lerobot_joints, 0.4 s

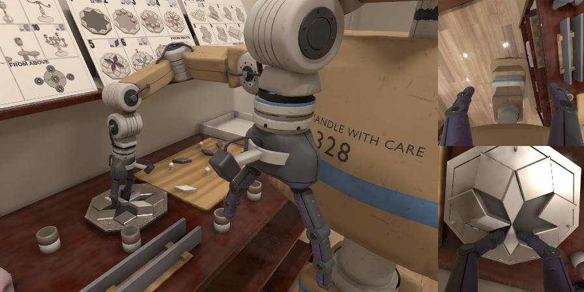R joints -3 90 -16 103 -66 -14 65, 269 -581 797, 10 -13 -99, 80 60 0, 22, tips 0 -20 146, 0 19 146. L joints 125 -14 -89 87 -84 32 -76, 284 -32 1032, 0 0 -100, 0 -100 0, 126, tips 0 75 146, 0 -74 147. Torso joints 468. Base. Camera 513 140 1276, -59 -70 -40, -77 64 1
{"right_j1.pos": -3.0, "right_j2.pos": 89.9, "right_j3.pos": -15.9, "right_j4.pos": 103.3, "right_j5.pos": -65.8, "right_j6.pos": -13.6, "right_j7.pos": 64.6, "right_grip.pos": 18, "right_thumb_x.pos": 0.0, "right_thumb_y.pos": -19.9, "right_thumb_z.pos": 145.6, "right_index_x.pos": 0.0, "right_index_y.pos": 19.2, "right_index_z.pos": 146.2, "left_j1.pos": 124.5, "left_j2.pos": -14.4, "left_j3.pos": -88.7, "left_j4.pos": 87.1, "left_j5.pos": -83.9, "left_j6.pos": 32.0, "left_j7.pos": -76.3, "left_grip.pos": 100, "left_thumb_x.pos": 0.0, "left_thumb_y.pos": 74.6, "left_thumb_z.pos": 146.0, "left_index_x.pos": 0.0, "left_index_y.pos": -74.1, "left_index_z.pos": 146.5, "t1.pos": 468.4, "forward.pos": 0.0, "left.pos": 0.0, "turn_left.pos": 0.0}

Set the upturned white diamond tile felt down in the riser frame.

{"right_j1.pos": -1.8, "right_j2.pos": 88.0, "right_j3.pos": -15.2, "right_j4.pos": 101.7, "right_j5.pos": -67.7, "right_j6.pos": -14.6, "right_j7.pos": 63.1, "right_grip.pos": 18, "right_thumb_x.pos": 0.0, "right_thumb_y.pos": -19.6, "right_thumb_z.pos": 145.6, "right_index_x.pos": 0.0, "right_index_y.pos": 18.9, "right_index_z.pos": 146.4, "left_j1.pos": 124.5, "left_j2.pos": -14.5, "left_j3.pos": -88.7, "left_j4.pos": 87.1, "left_j5.pos": -83.9, "left_j6.pos": 32.0, "left_j7.pos": -76.3, "left_grip.pos": 100, "left_thumb_x.pos": 0.0, "left_thumb_y.pos": 74.6, "left_thumb_z.pos": 146.0, "left_index_x.pos": 0.0, "left_index_y.pos": -74.1, "left_index_z.pos": 146.5, "t1.pos": 468.4, "forward.pos": 0.0, "left.pos": 0.0, "turn_left.pos": 0.0}
